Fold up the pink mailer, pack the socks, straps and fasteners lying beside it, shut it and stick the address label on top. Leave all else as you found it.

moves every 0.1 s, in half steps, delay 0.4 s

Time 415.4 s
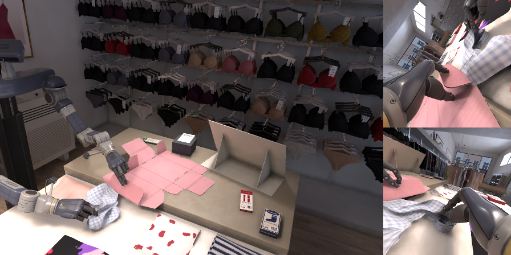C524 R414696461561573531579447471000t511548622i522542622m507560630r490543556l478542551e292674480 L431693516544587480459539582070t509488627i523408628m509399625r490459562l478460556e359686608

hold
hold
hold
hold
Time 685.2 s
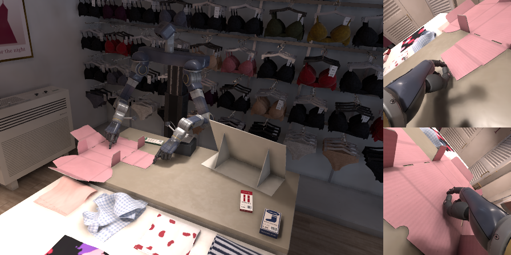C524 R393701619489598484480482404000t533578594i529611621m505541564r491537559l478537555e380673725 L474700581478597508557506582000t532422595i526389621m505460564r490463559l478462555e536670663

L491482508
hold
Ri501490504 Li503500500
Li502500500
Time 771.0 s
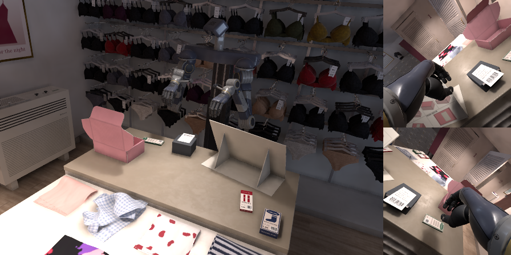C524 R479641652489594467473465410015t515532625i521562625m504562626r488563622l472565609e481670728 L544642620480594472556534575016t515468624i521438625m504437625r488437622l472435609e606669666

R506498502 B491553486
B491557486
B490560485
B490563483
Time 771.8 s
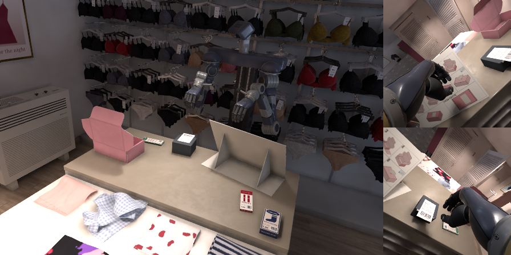C524 R515642644487594468466466412015t515532625i521562625m504562626r488563622l472565609e522670720 L578642607477594474562534570016t515468624i521438625m504437625r488437622l472435609e642669649

B488570482
B488571481
L501498502 B488571481
B488570482
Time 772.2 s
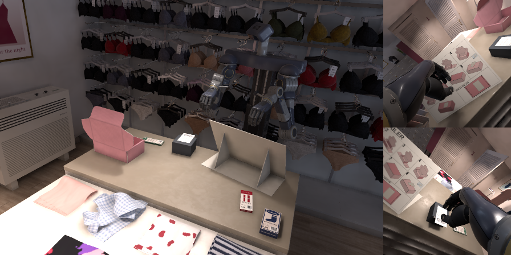C524 R539641637485594469461465415015t515532625i521562625m504562626r488563622l472565609e550670713 L600642597476594476566534567016t515468624i521438625m504437625r488437622l472435609e666669635

B489568482
B489567482
B489565483
B490563484
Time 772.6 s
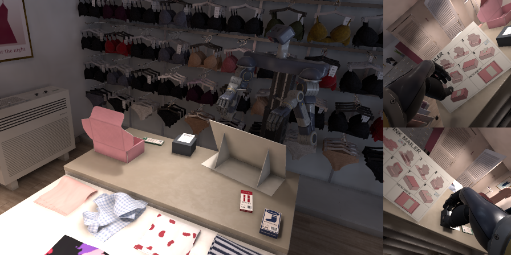C524 R564641629483594470456465417015t515532625i521562625m504562626r488563622l472565609e580670704 L623642585475594477570534563016t515468624i521438625m504437625r488437622l472435609e691669619

B490560484
B490557485
B491553486
B492549487
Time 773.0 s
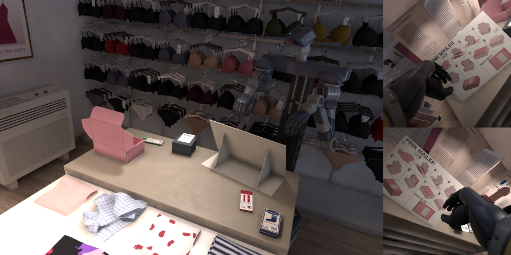C524 R587641619481594471452465419015t515532625i521562625m504562626r488563622l472565609e607670693 L643642572473594479573534559016t515468624i521438625m504437625r488437622l472435609e713669603

B493544488
B493540490
B494535491
B495530492
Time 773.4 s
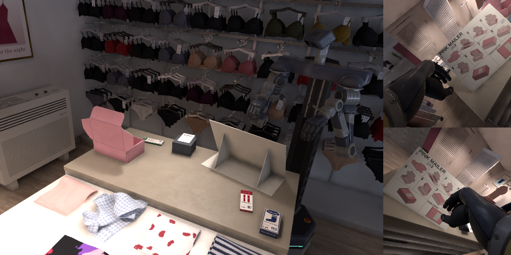C524 R605641611480594472449465421015t515532625i521562625m504562626r488563622l472565609e630670683 L659642562472594480575534556016t515468624i521438625m504437625r488437622l472435609e732669588

B496525493
B496520495
B497514496
B498508498
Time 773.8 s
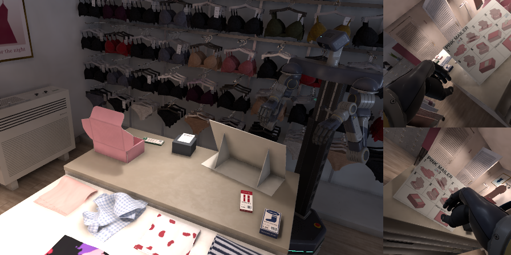C524 R619641604479594473446465423015t515532625i521562625m504562626r488563622l472565609e646670675 L671642552472594481577534553016t515468624i521438625m504437625r488437622l472435609e744669577

hold
hold
hold
hold
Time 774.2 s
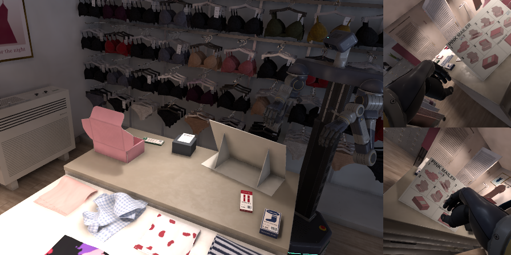C524 R625641600479594473445465424015t515532625i521562625m504562626r488563622l472565609e654670671 L677642548471594481578534552016t515468624i521438625m504437625r488437622l472435609e751669571

hold
hold
B500503497
B502510490
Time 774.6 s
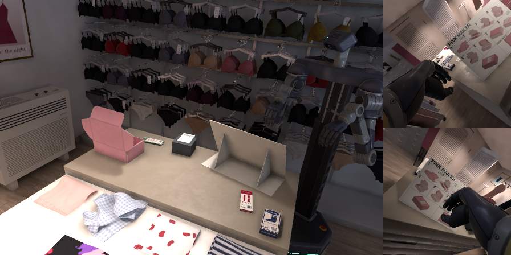C524 R625642601479594473445465424015t515532625i521562625m504562626r488563622l472565609e654670671 L676642549472594481578534552016t515468624i521438625m504437625r488437622l472435609e751669571

B504520480
B505530469
B507538460
B509546453
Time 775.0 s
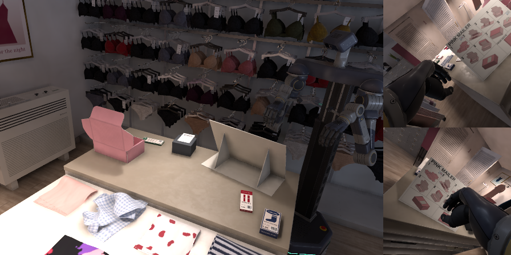C524 R625642601479594473444465424015t515532625i521562625m504562626r488563622l472565609e655670671 L676642549472594481578534552016t515468624i521438625m504437625r488437622l472435609e751669570

B511553446
B513558440
B514561436
B514564433
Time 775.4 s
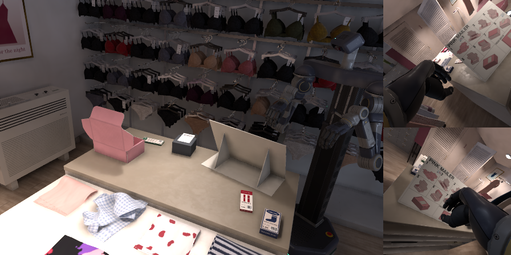C524 R629641599476594475437465430015t515532625i521562625m504562626r488563622l472565609e664670666 L674642542470594484583534544016t515468624i521438625m504437625r488437622l472435609e751669558

B514565432
B514564433
B514562436
B513558440
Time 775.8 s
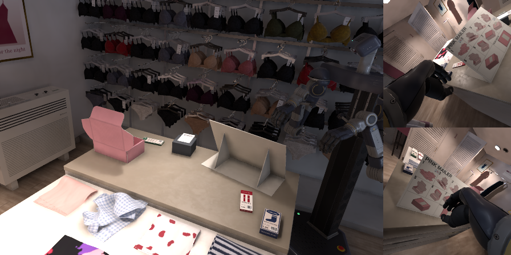C524 R635641595472594479427465441015t515532625i521562625m504562626r488563622l472565609e681670654 L670642531468594489589534530016t515468624i521438625m504437625r488437622l472435609e748669532

B511553445
B509546452
B508539460
B506530469
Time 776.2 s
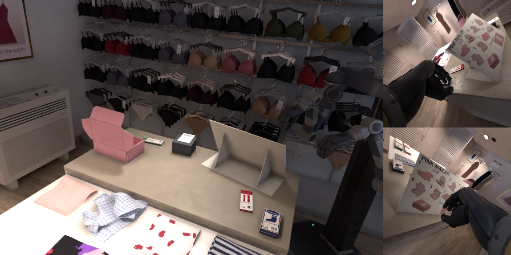C524 R641641587468594486415465459015t515532625i521562625m504562626r488563622l472565609e698670637 L661642517466594497594534509016t515468624i521438625m504437625r488437622l472435609e739669504

B503521478
B501511488
hold
hold
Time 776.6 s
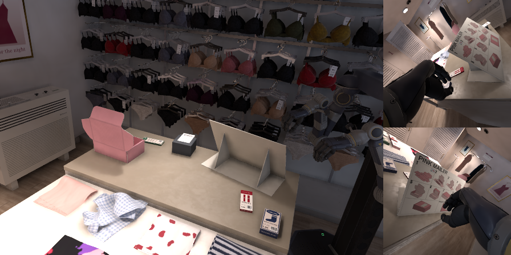C524 R644641582467594491411465471015t515532625i521562625m504562626r488563622l472565609e709670623 L654642510466594502594534496016t515468624i521438625m504437625r488437622l472435609e728669485

hold
hold
hold
hold
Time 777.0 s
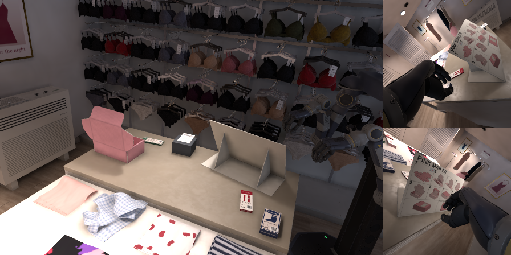C524 R645641582466594492410465474015t515532625i521562625m504562626r488563622l472565609e711670618 L653642509466594503594534493016t515468624i521438625m504437625r488437622l472435609e725669480

hold
hold
L488508484499500498500t500505500i500496500m500496500r500496500l500496500
L472518462499502496500
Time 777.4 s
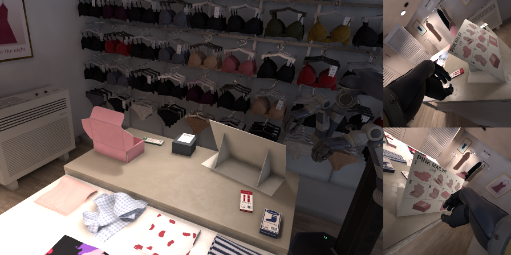C524 R645641582467594492410466474015t515532625i521562625m504562626r488563622l472565609e711670619 L653642509466594503594534493016t515468624i521438625m504437625r488437622l472435609e725669480

L459526442500502494500t500512500i500488500m500488500r500491500l501489500
L450532430498502491500t500504500i500497500m500497500r500496500l500497500
L440534428499504489500t500509500i500491500m500491500r500490500l500491500
L434534428499504489500t500503500i500497500m500498500r500496500l500497500
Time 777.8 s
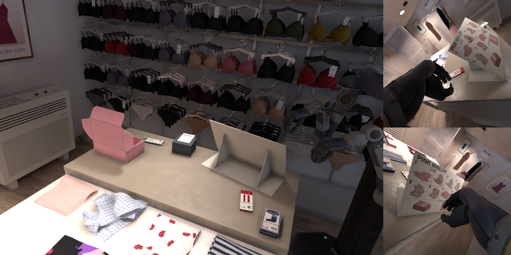C524 R645641582466594492410465474015t515532625i521562625m504562626r488563622l472565609e711670619 L651643507467594502594533492020t515471624i521436625m504435625r488435622l472433609e726669480

L429534430499502489500t500511500i500489500m500489500r500489500l501491500
L425534437497504489500t500503500i500498500m500498500r500498500l500496500e464468447
L414532459497504489500t500509500i500491500m500491500r500491500l500491499e449460449
L403530483497504489500t500503500i500498500m500498500r500498499l500497499e432456463
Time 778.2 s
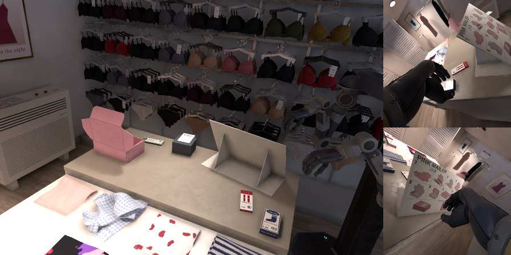C524 R645641582466594492410465474015t515532625i521562625m504562626r488563622l472565609e711670619 L639650492475597503596525490038t515480624i521427626m504426626r487426622l472424610e725667475

L400528513497504491500t500510500i500490500m500490500r500490499l500491499e421456478
L400528534498502491500t500516500i500485500m500484500r500485500l500487496
L400526547498502491500t500516500m500484500r500487500l500488496
L401524551497504491500i500491499r500490500l500493497
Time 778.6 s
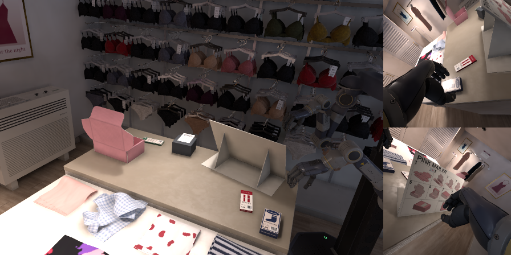C524 R645641582466594492410465474015t515532625i521562625m504562626r488563622l472565609e711670619 L621658480484599502598516487055t515488624i521418626m504418626r487418622l472416609e717660464

L406524547497504491500r500496500
L414524541498502493500i500498500
L433518534499502496500
L454510528499502498500
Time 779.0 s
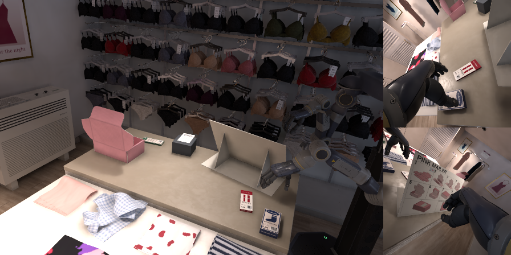C524 R645641582466594492410465474015t515532625i521562625m504562626r488563622l472565609e711670619 L599664486493600502598507484087t514504625i521403626m504402626r487404622l473404607e698650461

L478504518
L495500509
hold
hold
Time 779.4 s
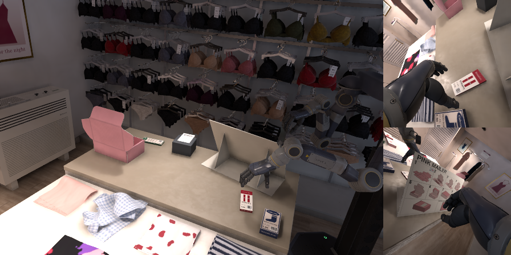C524 R645642582466594492410465474015t515532625i521562625m504562626r488563622l472565609e711670619 L582669493500600501598500482091t514506624i521400625m504400626r487400622l472400605e682639468

L501524502
L501550504500502500500
L499564504e504512507
L497564503500502500500
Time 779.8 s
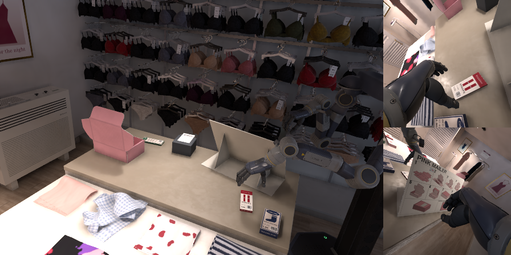C524 R645641582466594492410465474015t515532625i521562625m504562626r488563622l472565609e711670619 L580669495500600501598500482091t514506624i521401626m504400626r487400622l472400605e679637470

L499558504
L503548505
L504540501
L504534501
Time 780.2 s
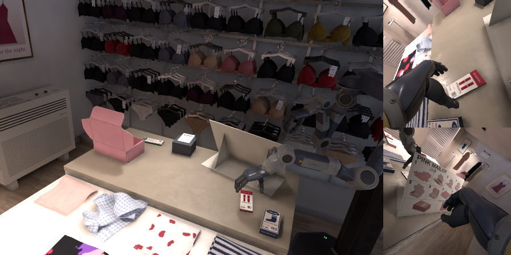C524 R645641582466594492410465474015t515532625i521562625m504562626r488563622l472565609e711670619 L579680495500600500598500481091t514506624i521401626m504400626r487400622l472400605e680639471

L504532501
L502530501
L502518499
hold
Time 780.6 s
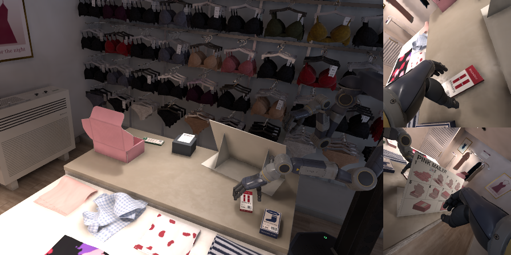C524 R645641582466594492410465474015t515532625i521562625m504562626r488563622l472565609e711670619 L579691496500600500598500480091t514506624i521401626m504400626r487400622l472400605e681642473

hold
hold
Lt501496500i500504500m500503500r500504500l500503502
Lt501495500m500504500l500504502
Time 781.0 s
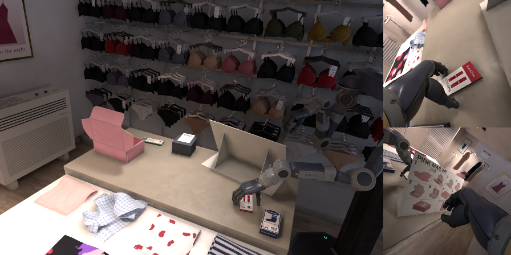C524 R645641582466594492410465474015t515532625i521562625m504562626r488563622l472565609e711670619 L579696496500600501598500480091t514506624i521401626m504400626r487400622l472400605e681644475

Li500504500r500504500
Lt500496500i500504500m500504500r500504500l500502501
Lt500495500i500504500m500504500r500504500l500504502
Li500504500m500504500r500504500
Lt500496500i500504500m500505500r500504500l500504502
Lt500496500i500504500m500504500r500505500l500503501
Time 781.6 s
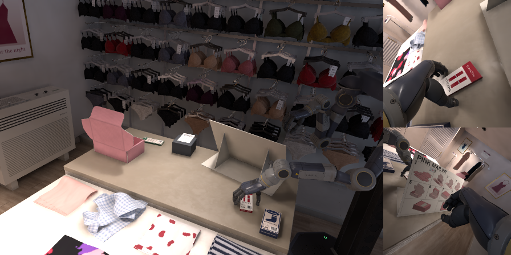C524 R645641582466594492410465474015t515532625i521562625m504562626r488563622l472565609e711670619 L579696496500600501598500480082t515501624i521405626m504404626r487404622l472404606e681644475

Lt500496500i500504500m500505500r500505500l501504501
Lt500496500i500504500m500505500r500505500l500504500
Lt500496500i500504500m500505500r500505500l500502500
Lt500496500i500504500m500505500r500505500l499499499
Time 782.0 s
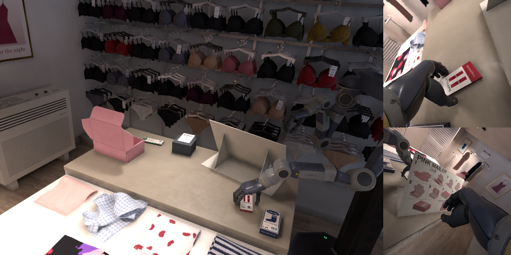C524 R645641582466594492410465474015t515532625i521562625m504562626r488563622l472565609e711670619 L579696496500600501598500480072t515496624i521410626m504409626r487409622l472408608e681644475

Lt500496500i500504500m500505500r500505500l499497498
Lt500496500i500505500m500505500r500505500l499497498
Lt500496500i500505500m500506500r500505500l499497498
Lt500501500i500505500m500506500r500505500l499492498
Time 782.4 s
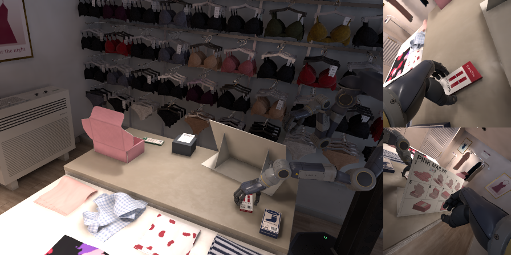C524 R645641582466594492410465474015t515532625i521562625m504562626r488563622l472565609e711670619 L579696496500600501598500480062t515492624i521415626m504415626r487416622l473417611e681644475

Lt500499500i500501500m500501500r500505500
Lt500493500i500502500m500501499r500503500
Lt500486499i500503499m500501499r500501500
Lt500484498i500506499m500502499
